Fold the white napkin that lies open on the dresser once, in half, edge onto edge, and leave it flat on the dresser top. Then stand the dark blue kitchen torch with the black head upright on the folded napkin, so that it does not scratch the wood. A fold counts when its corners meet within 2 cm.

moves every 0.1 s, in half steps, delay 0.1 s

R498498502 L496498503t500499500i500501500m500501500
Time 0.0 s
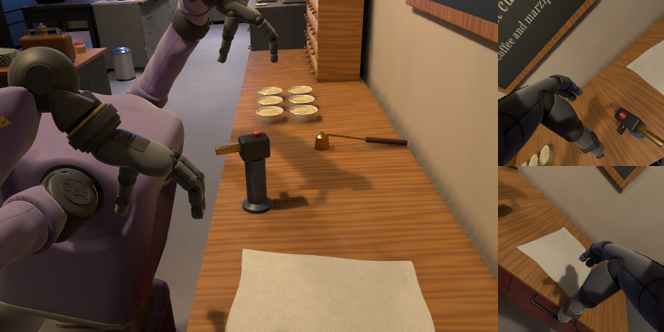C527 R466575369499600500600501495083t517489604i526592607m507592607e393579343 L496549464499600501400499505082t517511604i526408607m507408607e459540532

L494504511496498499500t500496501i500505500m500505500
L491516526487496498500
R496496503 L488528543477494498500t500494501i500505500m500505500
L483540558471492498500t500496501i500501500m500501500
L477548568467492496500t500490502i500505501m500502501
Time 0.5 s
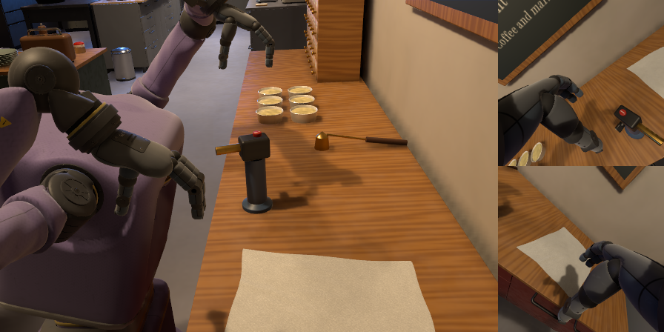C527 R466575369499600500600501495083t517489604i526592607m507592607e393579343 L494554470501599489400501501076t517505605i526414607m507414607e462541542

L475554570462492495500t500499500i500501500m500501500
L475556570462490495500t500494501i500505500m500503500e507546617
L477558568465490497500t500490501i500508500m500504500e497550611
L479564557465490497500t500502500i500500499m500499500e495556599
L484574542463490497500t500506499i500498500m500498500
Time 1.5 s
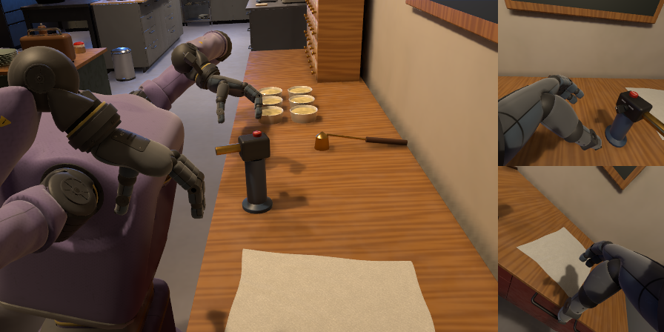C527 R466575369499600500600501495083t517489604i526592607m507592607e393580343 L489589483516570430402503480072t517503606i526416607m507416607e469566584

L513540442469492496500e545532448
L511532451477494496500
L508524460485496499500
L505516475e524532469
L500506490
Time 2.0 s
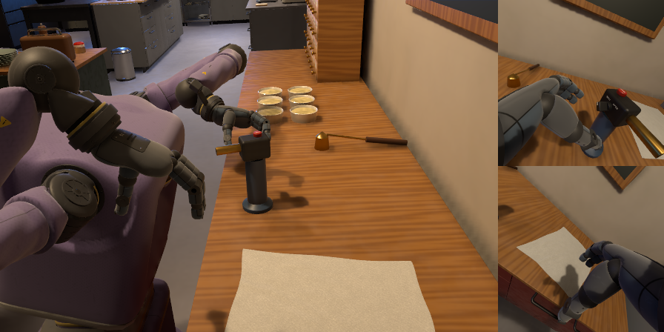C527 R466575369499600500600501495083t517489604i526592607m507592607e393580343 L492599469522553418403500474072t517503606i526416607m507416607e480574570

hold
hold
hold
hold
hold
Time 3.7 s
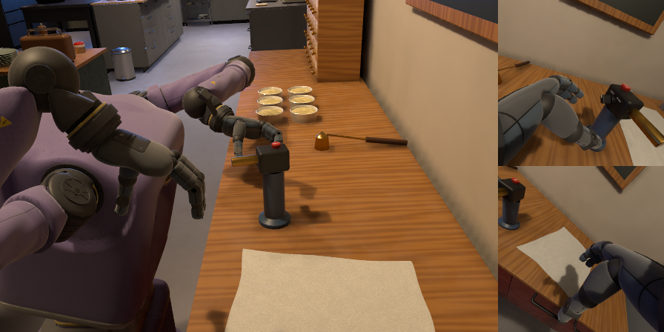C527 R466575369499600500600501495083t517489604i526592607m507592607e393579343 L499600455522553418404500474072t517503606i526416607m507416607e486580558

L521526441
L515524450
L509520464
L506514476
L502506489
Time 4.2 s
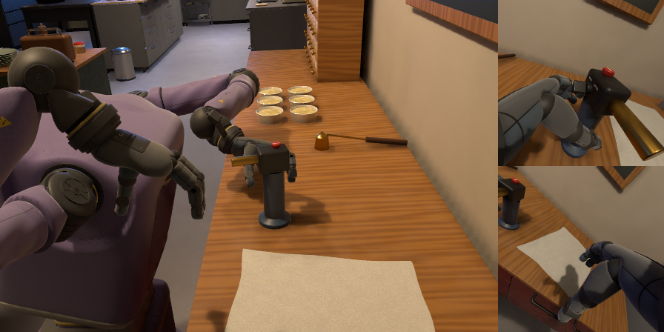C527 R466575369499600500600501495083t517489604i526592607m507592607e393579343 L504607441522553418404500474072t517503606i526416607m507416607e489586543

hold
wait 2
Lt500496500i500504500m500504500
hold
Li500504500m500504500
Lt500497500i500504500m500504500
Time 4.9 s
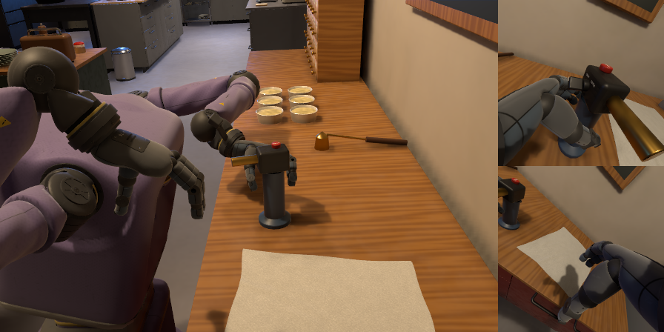C527 R466575369499600500600501495083t517489604i526592607m507592607e393579343 L504608440522553418404500474064t517500606i526420607m507420607e489587542

Li500504500m500504500
Lt500497500i500504500m500504500
Li500504500m500504500
Lt500497500i500505500m500505500
Li500505500m500505500
Lt500497500i500505500m500505500
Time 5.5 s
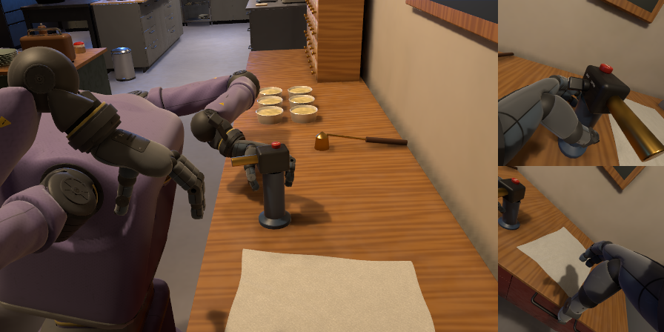C527 R466575369499600500600501495083t517489604i526592607m507592607e393579342 L504608440522553418404500474054t517496606i526426607m507426607e489587542

Lt500497500i500505500m500505500
Li500505500m500505500
Lt500497500i500506500m500506500
Lt500497500i500500499m500506500
Lt500497500m500506500
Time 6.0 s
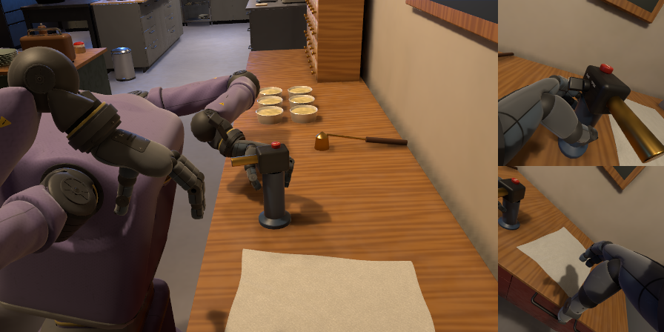C527 R466575369499600500600501495083t517489604i526592607m507592607e393579342 L504608440522553418404500474043t517492606i526433607m507433607e489587542

Lt500501500m500506500
Li500498500
hold
hold
Lm500506500
hold
hold
Lm500506499
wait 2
Lt500497499i500503499m500502499
Lt500490499i500508498m500505499
Lt501483498i500512496m500507498
Lt501482498i500513496m500507498
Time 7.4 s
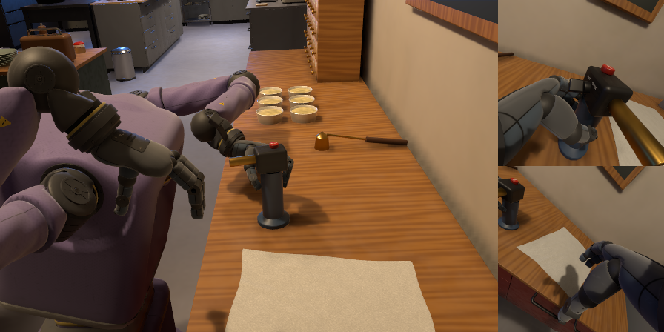C527 R466575369499600500600501495083t517489604i526592607m507592607e393579342 L504608440522553418404500474039t517491605i526436607m507436607e489587542

Lt501481498i500514496m500508498
hold
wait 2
L499476506
L505456513
L520446539500498498500
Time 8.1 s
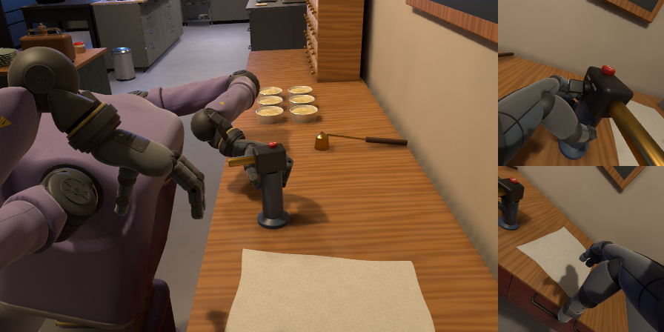C527 R466575369499600500600501495083t517489604i526592607m507592607e393579342 L504606440522553418403499474037t515491606i526438606m507438606e489587542

L531452565500496498500t505481497
L543470585500494500500e492496585
L549486594500496500500e488506592
L551494596500496500500e484516593
L549496596500494500500e479518588
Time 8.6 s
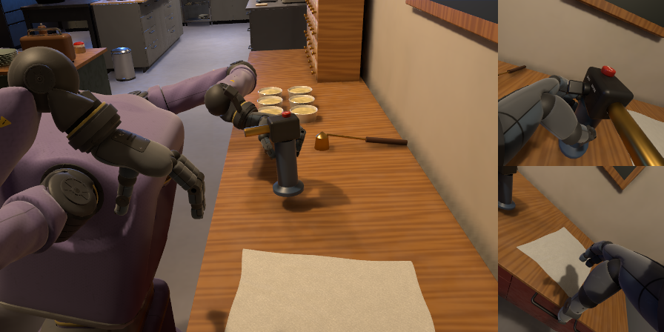C527 R466575369499600500600501495083t517489604i526592607m507592607e393580343 L514598457525553419404500470037t515491605i526438606m507438606e487584560

L549496596500494500500e472516587
L549496596500494500500e469518581
L551496596e466516574
L549498592500496500500t505480497e464516568
L540508582500496498500e468518555
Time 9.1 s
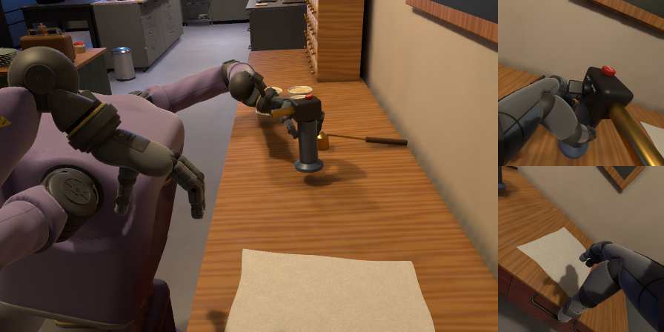C527 R466575369499600500600501495083t517489604i526592607m507592607e393580342 L528598483528553420406500466037t515491605i526438606m507438606e479588582

L533520563500496500500e476520541
L520526541
L508528521500498500500
L501516506
L498504502
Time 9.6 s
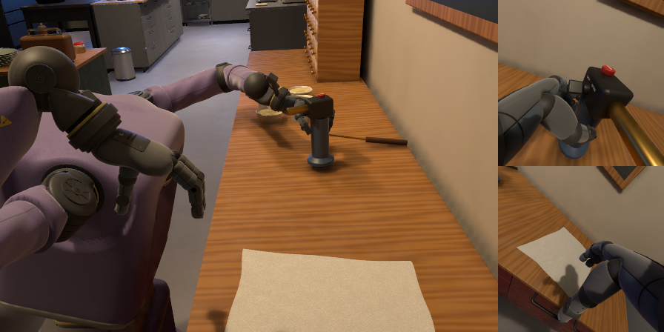C527 R466575369499600500600501495083t517489604i526592607m507592607e393580343 L536604497531553421407500464037t516491605i526438606m507438606e473593592

hold
Lt506480497
hold
hold
hold
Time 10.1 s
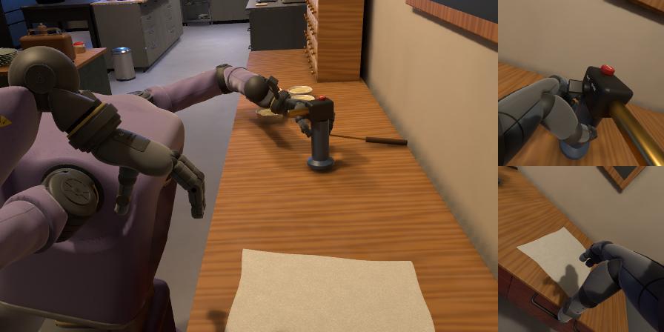C527 R466575369499600500600501495083t517489604i526592607m507592607e393580343 L536605497531553421407500463037t517491606i526438606m507438606e473594592

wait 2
L498498500
L498502500
L498506500
L496508501
L496508501
L498508502
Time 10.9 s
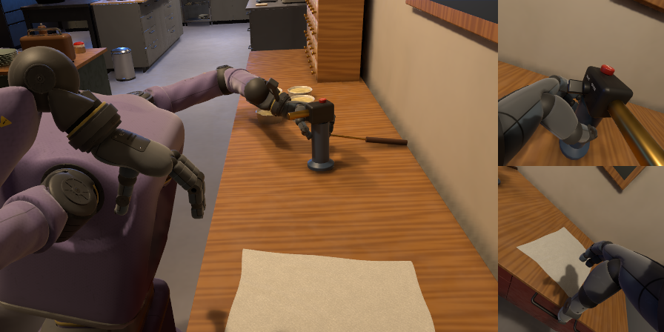C527 R466575369499600500600501495083t517489604i526592607m507592607e393580343 L536607497531553421407500464037t517491606i526438606m507438606e473595592

L498508502
L498508502
L498496502t502480497
hold
hold
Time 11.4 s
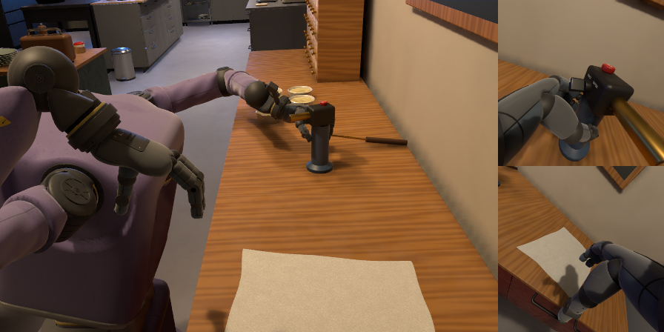C527 R466575369499600500600501495083t517489604i526592607m507592607e393580343 L536608497531553421407500464037t519491606i526438606m507438606e473596592

L496496501
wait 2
Rt500504501i500495500m500495500 Lt501484498i500510497m500506498
Lt501494500i500504499m500502500
Ri500495500m500495500 Lt500501500i500499500m500499500
Rt500505501i500495500m500495500 Lt500503500i500497500m500497500
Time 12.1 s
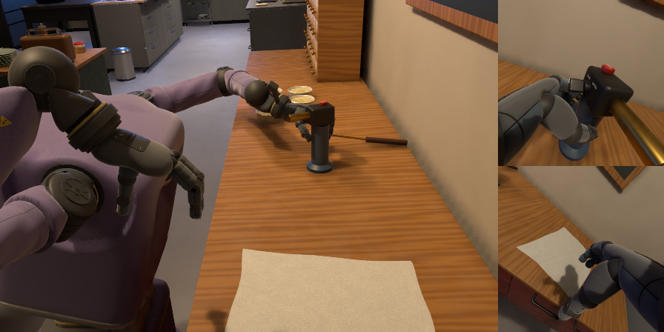C527 R466575369499600500600501495080t517492605i526588607m507588607e393580343 L536608497531553421407500463038t518491606i526438606m507438606e473596592

Rt500505501i500498500m500499500 Lt500505500i500495500m500495500
Rt500513502i500493501m500496501 Lt500514500i500481500m500484500
Rt500502500i500498500m500499500 Lt500512500i500480500m500482500
Rt500508501i500492500m500496500 Lt500506499i500486499
Rt500498500i500499500m500500499 Lt499500499
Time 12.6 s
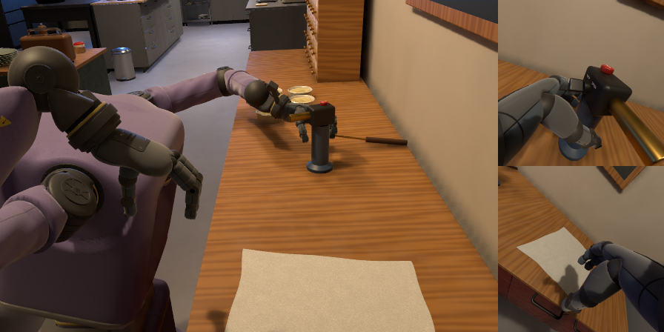C527 R466575369499600500600501495065t517502607i526582607m507582607e393580343 L536608497531553421407500464067t517504606i526422607m507422607e473596592

Rt500496499i500501500m500501500 Lt499499500i500498500
hold
Lt500499500
R498498502
R512502508
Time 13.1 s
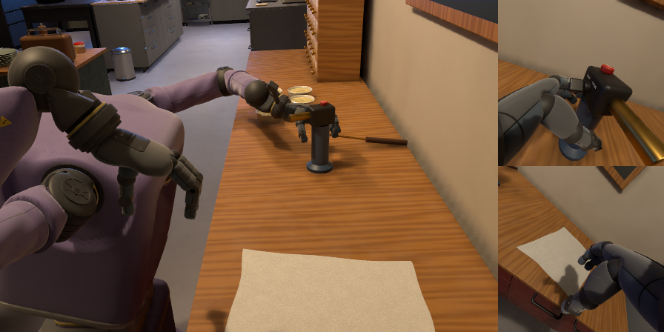C527 R466575369499600500600501495069t517498606i526582607m507582607e393580343 L536608497531553421407500464072t517504606i526416607m507416607e473596592

R527508515500502500500 L496496503
R543516522 L493488516
R552518528500504500500 L486478533
R559520531 L478464553
R561520533500504498500 L470452567
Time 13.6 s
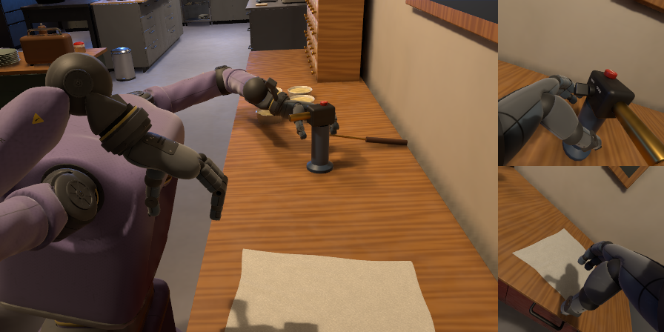C527 R475579373498600500600502493069t517498606i526582607m507582607e394572345 L535606500531553421407500463072t517503605i526416607m507416607e471595595

R563522532 L470440573513504502500
R563522532500504498500 L471434569525510505500
R563522530 L472420546532512506500e477444507
R563524530502504500500 L476406521534512508500e501434484
R565524530502504500500 L483410477534512508500e529430451
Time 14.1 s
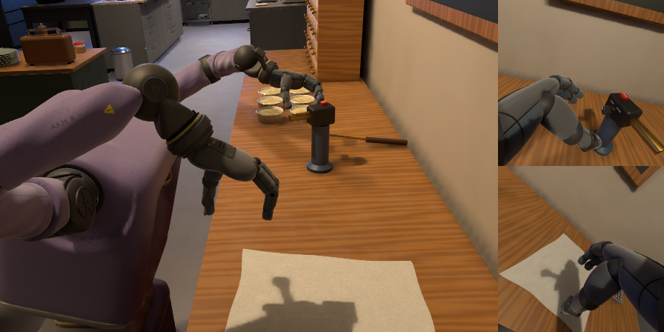C527 R492585381499600499600501490069t517498606i526582607m507582607e403559351 L528590517525565428405502469072t517503605i526416607m507416607e459587604

R565522530500504498500 L492424438534512508500e548422421
R563524530500504498500 L500444414536512507500
R561528531 L504458405536512507500
R556534528502504498500 L511472400534512506500
R552540526e563498522 L517486401534512506500
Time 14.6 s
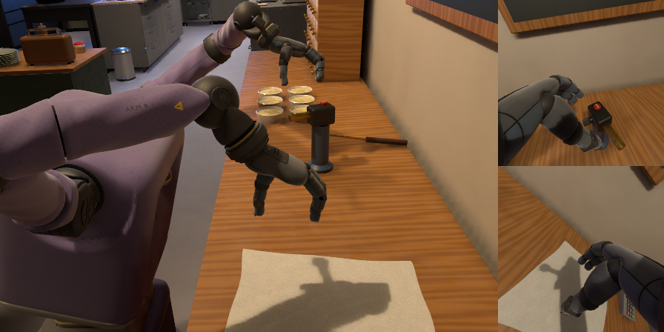C527 R510593390498600500599502487069t517498606i526582607m507582607e418549360 L527573502512587451402503481072t517503605i526416607m507416607e470567583

R545548524500504500500e563512512 L525504401534510506500
R540556519500504500500e562522504 L534522406534510506500
R529558515e551526498 L541536417534512506500
R519556513500502498500e541522500 L543548426532512506500
R512552508 L542550435530510506500
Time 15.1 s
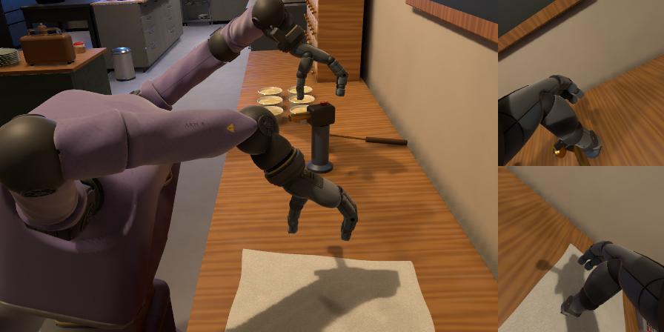C527 R522607395498600500599502483069t517498606i526582607m507582607e433552363 L535576477503598481400501493072t517503605i526416607m507416607e478559549

R505546505500502500500e526520497 L538544444527508505500
R501538504e522528489 L530538453516506501500
R500528502 L524530467506502499500
R499514504 L513516485
hold
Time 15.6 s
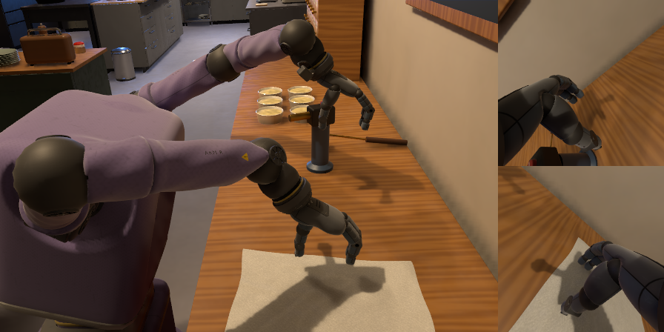C527 R524619396498600500598502482069t517498606i526582607m507582607e438557361 L545588463498600500400498500072t517503605i526416607m507416607e478566522

L498498502
R498496500
hold
R498498500
hold
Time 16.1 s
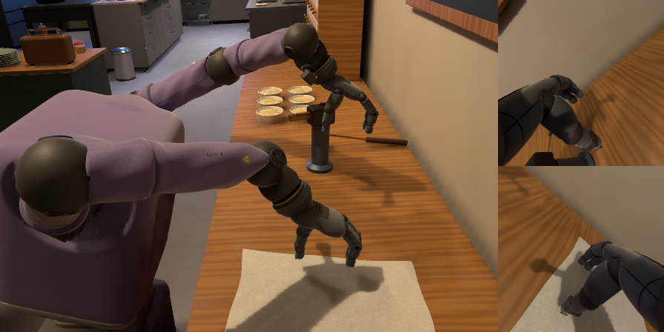C527 R524620396498600500598501482069t517498606i526582607m507582607e439557361 L546589462498600500400498500072t517503605i526416607m507416607e478566521

R496496503 L495498505
R494494503 L495498505
hold
hold
hold
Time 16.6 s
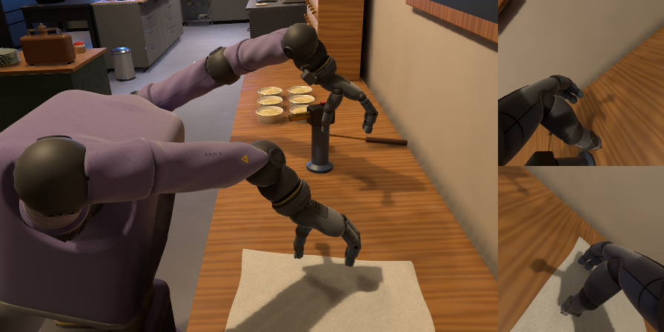C527 R524620396499600500598501482069t517498606i526582607m507582607e438557361 L545589462498600500400498499072t517503605i526416607m507416607e478566521

R498502502
R498512502
R498520502
R498520502
R498516502
R496512503
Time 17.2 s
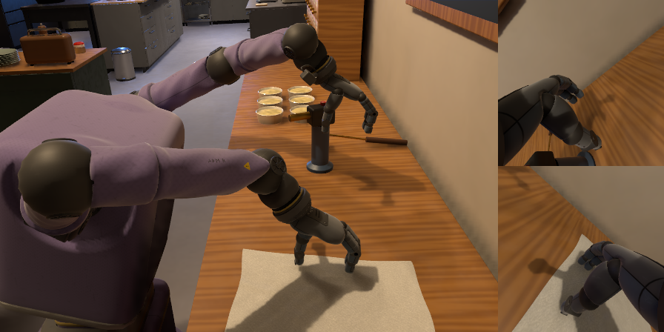C527 R524624396499600500598501482069t517498606i526582607m507582607e439558361 L545589462498600500400498499072t517503605i526416607m507416607e478566521

R496506503
hold
hold
hold
R496502513500498500500
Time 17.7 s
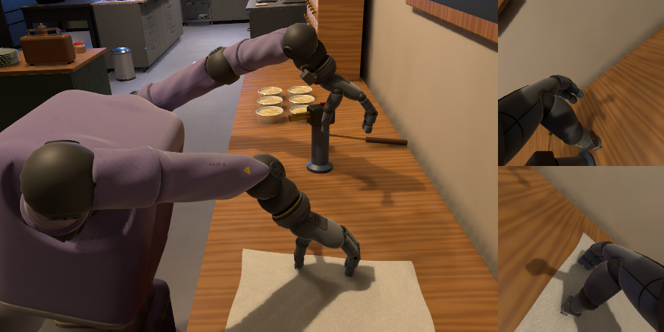C527 R524626396499600500598501482070t517498606i526583607m507583607e440558361 L545589462498600500400498499072t517503605i526416607m507416607e478566521

R493502526500496502500
R492502540500494502500
R488502551500494502500
R486502562500492502500
R485502568500490502500
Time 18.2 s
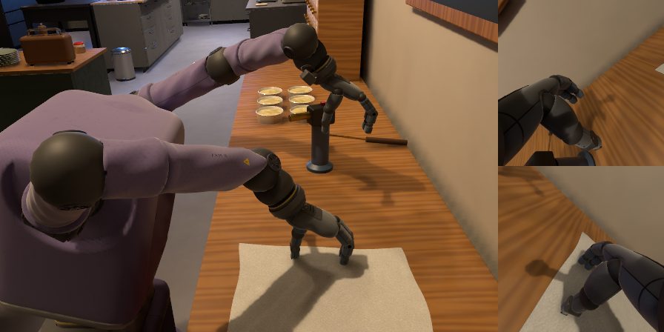C527 R523626405500600500599500486070t517498606i526583607m507583607e442557363 L545589462498600500400498499072t517503605i526416607m507416607e478566521

R486504572500490502500i500500499m500500499
R486504572500490502500
R484504573500490502500
R484502573500490502500
R484502574500490502500i500499501m500499501
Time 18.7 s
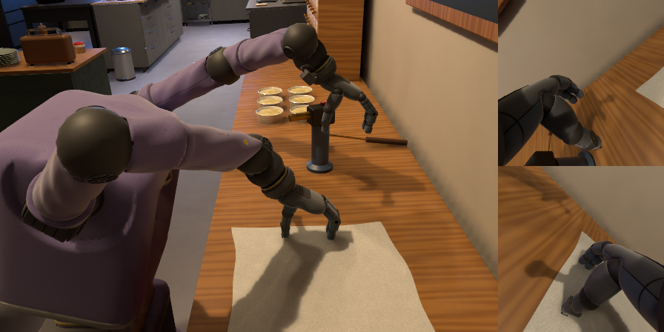C527 R520626423500600500600500495071t516497606i526583606m507583606e447552372 L545589462498600500400498499072t517503605i526416607m507416607e478566521

R486504572500492502500
R486504566500492502500t501500500
R487504558500492502500
R487504547500494502500t501500500
R489504537500494502500
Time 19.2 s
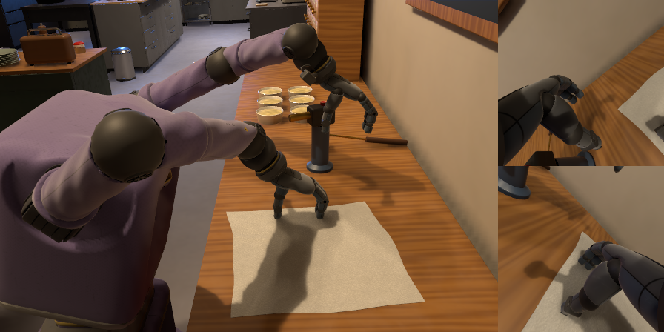C527 R517626439500600500600500502070t517497606i526584606m507584606e455555377 L545589462498600500400498499072t517503605i526416607m507416607e478566521

R492504522
hold
Ri500498501m500498501
hold
R496502503t500505500i500494500m500494500e513524493 Lt500494500i500504500m500504500
R496484501t500512500i500488500m500488500e510524490 L500504498t500487500i500512500m500512500
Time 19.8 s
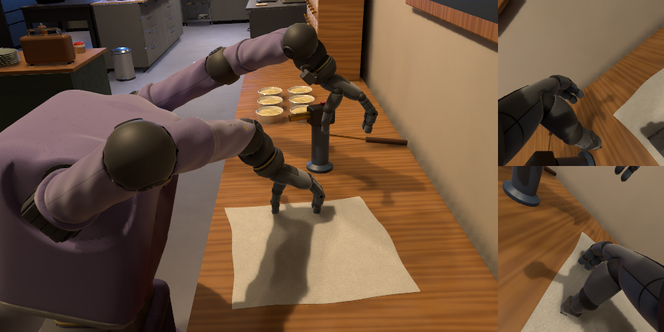C527 R517625443500600500600500504070t517497606i526583607m507583607e459559377 L545589462498600500400498499072t517503605i526416607m507416607e478566521

R497462496t500512500e500512488 L502514489500498500500t500487500i500512500m500512500
R512446477t500511500i500488500m500488500e490508480 L501522484t500488500i500512500m500512500
R532448453t500511500i500488500m500488500 L502530481500498500500t500488500i500512500m500512500
R548468433500498502500t500502500i500497500m500499500 L506534476500496500500t500498500i500502500m500501500
R556488420t500514497i500490497m500495498 L506538476t501489498i500507498m500504499
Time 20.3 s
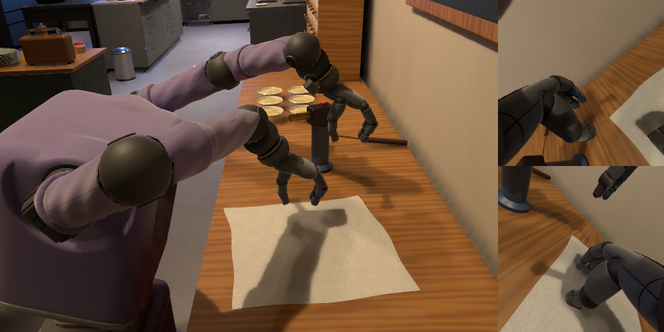C527 R520617438499600500600501504038t517513606i526567607m507567607e457563372 L546594459498600500400498498038t517486606i526432607m507432607e478569517

R558500413500498500500t500502500i500497500m500497500 L504540479500496498500t500498500i500504500m500504500
R561500415t500503500 L505540483t500498500i500505500m500505500
R561500417500498498500t500506499i500495499m500498500 L503540485500498500500t500494499i500506499m500503500
R561500415t500500501i500499500m500499500e510532490 L502544487500496500500t499500500i500501500m500501500
R559500415498498500500t500499501e515534495 L500542490t500494499i500506498m500503499
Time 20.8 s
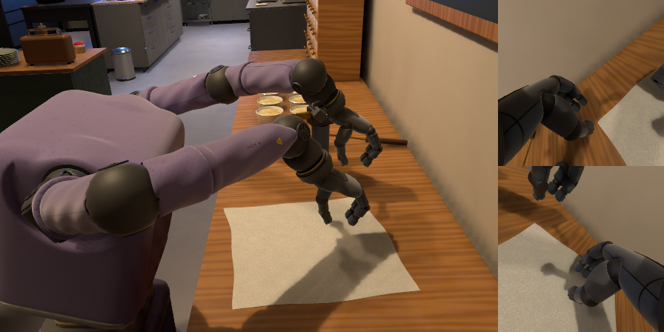C527 R536616415498600501600502506025t517520605i526561606m507561606e455569365 L549605453498600500400498495026t517480605i526439606m507439606e478576510

R558502419498496500500e516530501 L498544492500498500500t500503501i500499500m500499500
R551504427i500501500m500501500e522520510 L499538496500496500500
R545508436e523518514 L498536498
R535510452500500498500 L496526501
R524516467 L497522505
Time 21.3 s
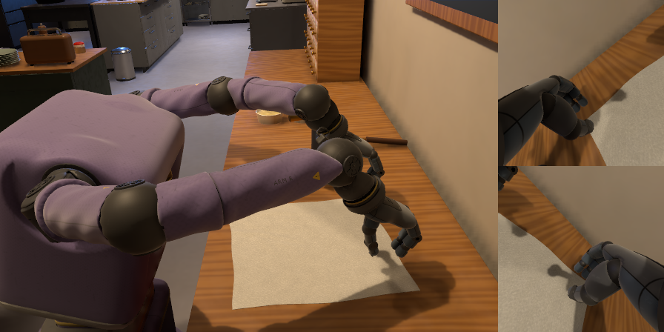C527 R551618393498600500600502508026t517519606i526561606m507561606e458575365 L550616450498600500400498492026t517480606i526439606m507439606e478582507

R511512482 L497510505
R501502496
hold
hold
hold
hold
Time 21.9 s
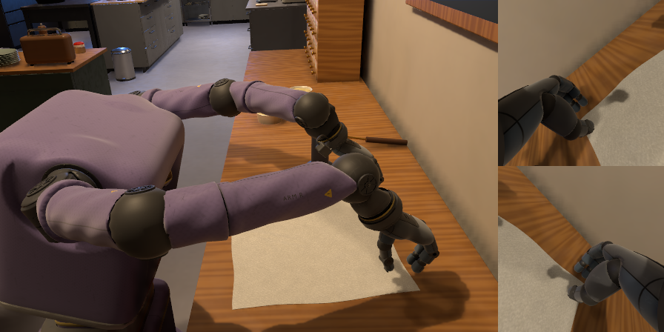C527 R555621388498600500600502508026t517519606i526561606m507561606e460577366 L550620450498600500400498492027t517481606i526439606m507439606e479583508

hold
R497496505
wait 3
R496500501 L493504504
R495510497 L489516504
R493518495 L489522506
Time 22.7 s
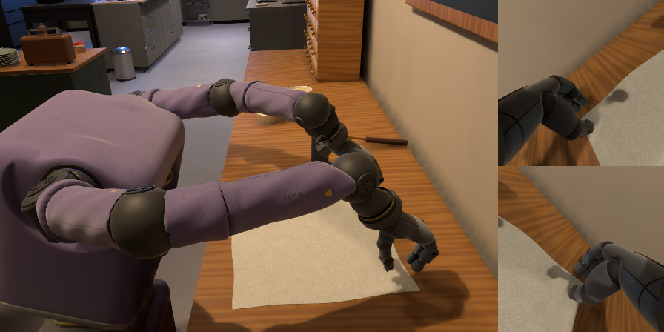C527 R555621389498600500600502508026t517519606i526561606m507561606e460577366 L549620450498600500400498492027t517481606i526439606m507439606e480583509

R495520497 L493522504
R496516501 L494516503
R496512503 L496512503
R496508503 L497508505
L496508503
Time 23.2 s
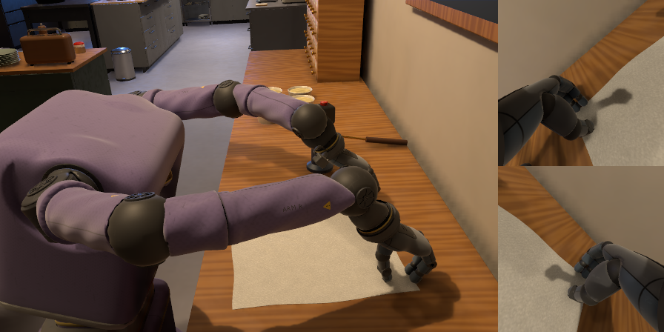C527 R554626388499600500600501508026t517519606i526561606m507561606e460579364 L548626450498600500400498492026t517481606i526439606m507439606e481585512

R498508502 Li500500501m500500501
Rt500499499
hold
Li500499501m500499501
Ri500501501m500501501
Lt499500500i500498501m500498501
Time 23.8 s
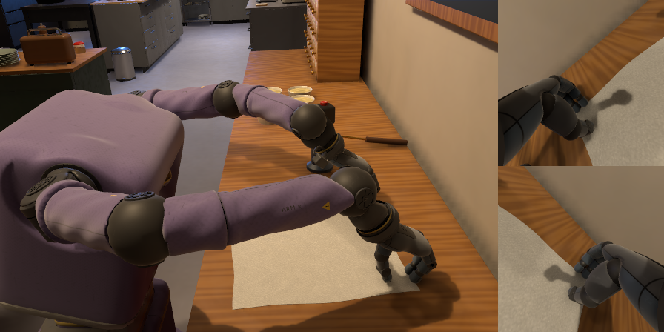C527 R554626388499600500600501508027t517518605i526561606m507561606e460579365 L548626450499600500400499492026t517481606i526440606m507440606e482585512

R496508501500500500500
Ri500502501m500502501 L494506503500500500500
Rt500500501
Rm500502501 L496506503i500498501m500498501
Lt501500500i500498500
Ri500502501m500502501 Lm500498500
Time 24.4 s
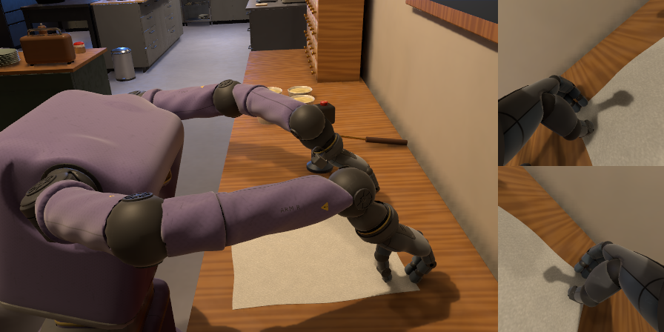C527 R554626388500600500600500508026t517519606i526561607m507561607e459579364 L548626450500600500400500492027t517481606i526439607m507439607e482585512

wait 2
Rt500505500i500495500m500495500 Lt500495500i500504500m500504500
hold
Rt500506500i500494500m500494500 Lt500495500i500505500m500505500
Rt500506500i500495500m500495500 Lt500494500i500505500m500505500
Rt500506500i500495500m500495500 Li500505500m500505500
Rt500507500i500495500m500495500 Lt500493499i500505500m500505500
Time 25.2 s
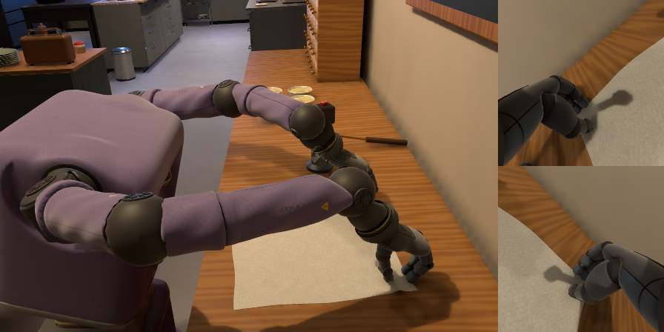C527 R554626388500600500600500508017t517522606i526555607m507555607e459579364 L548626450500600500400500492019t517479606i526444606m507444606e482585512

Rt500508499i500495500m500495500 Lt500492499i500505500m500505500
Rt500509499i500494500m500494500 Li500505500m500505500
Rt500510499i500494500m500494500 Lt500494499i500505500m500505500
Ri500495500m500495500 Lt500494499i500504500m500504500
Rt500508499i500495500m500495500 Lt500494500i500504500m500504500
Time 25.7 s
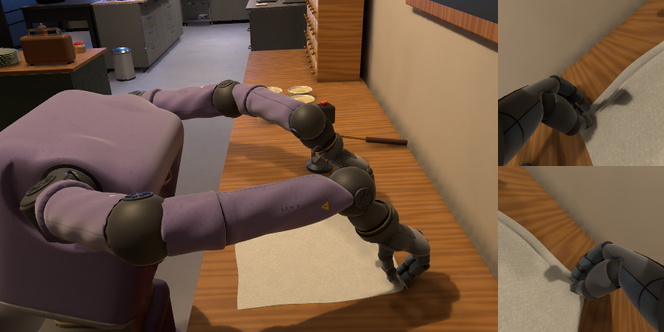C527 R554626388499600500600501508002t517529606i526546607m507546607e460579364 L548626450499600500400499492006t517473606i526452606m507452606e482585512

Rt500508499i500495500m500495500 Li500504500m500504500
Rt500508499 Lt500495500i500504500m500504500
R496510501t501508498i500496498m500497499 Lt500493499i500504500m500504500
R496510501t502520492i500488493m500493496 Lt500492499i500504500m500504500
Rt503530486i500481488m500489494 Lt500492499
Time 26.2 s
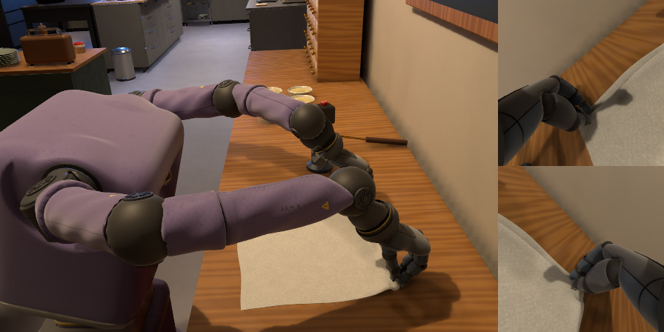C527 R554625388500600500600500508000t517532607i526543607m507543607e460579364 L548625450499600500400499492000t517469606i526457606m507457606e482585512

Rt504533483i500479486m500487493 Lt500492499
Lt500491497i500504498
Ri500480487 Lt502481492i500511494m500507497
Lt503471486i500518489m500511494
Lt504469483i500520486m500512493
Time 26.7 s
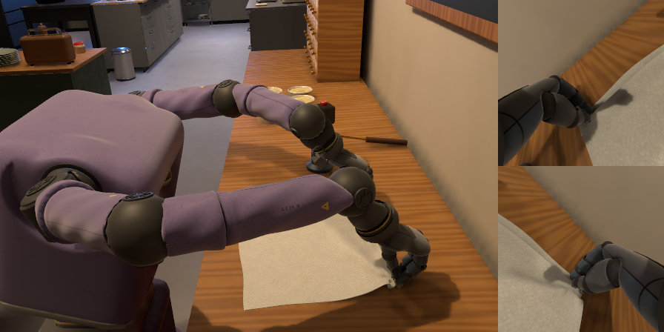C527 R554626388500600500600500508000t518535606i526541607m507541607e460579364 L548625450500600500400500492000t517466606i526459607m507459607e482585512

Rm500489494 Li500519487
R496508501 L498506502m500510494
R496508503 L498506500t504471485e501518494
Le502518491
R497508505 L498506500
